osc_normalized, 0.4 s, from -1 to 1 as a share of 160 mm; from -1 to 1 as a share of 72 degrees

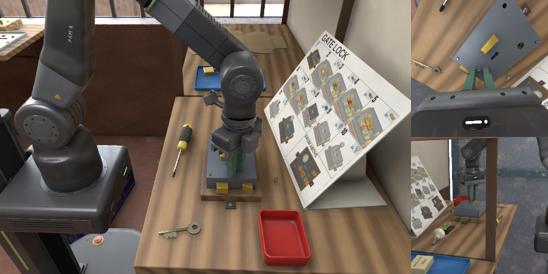R 476 -54 71, 0 0 -100, 68 73 0, 18. Camera 436 -558 537, -4 80 -60, 100 4 -1

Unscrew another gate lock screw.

[-0.004, -0.001, -0.001, -0.001, 0.003, -0.713, 0.68]
